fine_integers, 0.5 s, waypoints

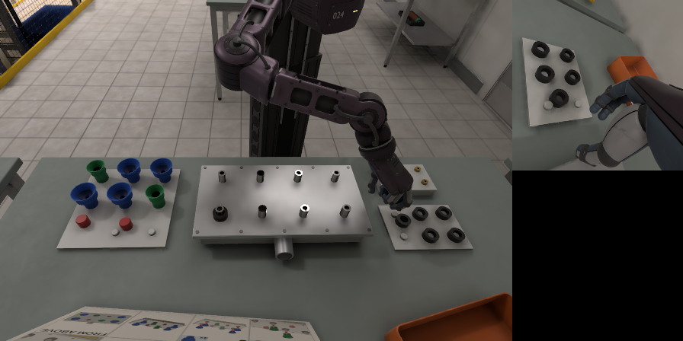R 545 -228 100, 0 1 -100, 97 25 0, 39, tips 12 13 104, 20 65 106, 5 65 105, -8 34 55, -18 33 50. Base. Camera 706 -670 583, -56 38 -74, 53 85 3
54546,-22764,10029,-19133,-24826,-32,3923,1228,1343,10437,2021,6517,10565,538,6535,10523,-800,3416,5547,-1802,3335,4971,0,0,0

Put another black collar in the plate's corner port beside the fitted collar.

60123,-11843,4490,-19156,-24852,-55,3916,1234,1341,10437,2020,6524,10567,536,6532,10520,-801,3417,5516,-1789,3336,4976,-3,-18,-1
